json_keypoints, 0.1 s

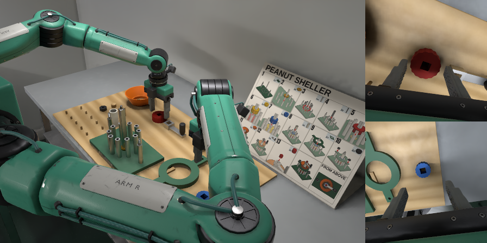R 483 -382 150, 0 0 -100, -17 -98 0, 70. L 710 26 45, 0 0 -100, -1 -100 0, 68. Camera -71 -777 723, 63 55 -54, 66 -75 1
{"right": {"points": [483.7, -382.0, 269.7, 491.2, -337.3, 149.9, 475.5, -425.9, 149.6]}, "left": {"points": [709.6, 26.1, 165.3, 709.0, -18.2, 45.4, 710.2, 69.8, 45.2]}}

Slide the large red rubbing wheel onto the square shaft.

{"right": {"points": [483.6, -381.9, 269.8, 491.1, -337.2, 149.9, 475.4, -425.9, 149.7]}, "left": {"points": [709.2, 26.8, 160.3, 708.8, -17.6, 40.4, 710.0, 70.4, 40.1]}}
